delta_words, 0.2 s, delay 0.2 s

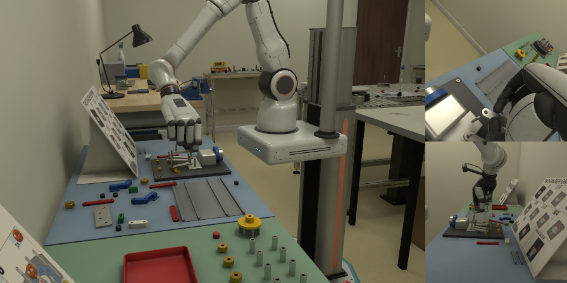R -85 366 1159, 0 100 0, 50 -1 -86, 2, tips 24 49 155, 26 80 157, 9 64 89, -14 60 80, -31 59 73. Base. Camera 1264, -1 28 96, 100 2 0

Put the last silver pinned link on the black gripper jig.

R right 1 down 3 away 2 tipaway 1 close 2t502512495i502490495m500500500r500500500l501500500 B500500500
